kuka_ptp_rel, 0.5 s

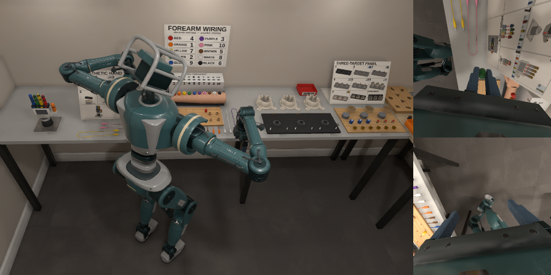R joints 92 91 -84 136 -84 96 -90, 290 -343 1023, 0 0 -100, -71 -70 0, 110. L joints 79 104 -66 140 -77 97 -25, 244 370 1048, 0 -1 -100, 88 48 0, 15. Torso joints 420. Base. Camera -707 -774 2120, 60 38 -71, 59 -81 6

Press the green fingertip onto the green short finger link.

R: PTP_REL {A1 0.15, A2 -0.02, A3 0.16, A4 -0.04, A5 0.23, A6 0.22, A7 0.00}
L: PTP_REL {A1 1.77, A2 14.55, A3 -0.50, A4 -10.58, A5 1.00, A6 2.93, A7 -14.84}
L: GRIP(0.0)
SET_torso({t1 -1.4})
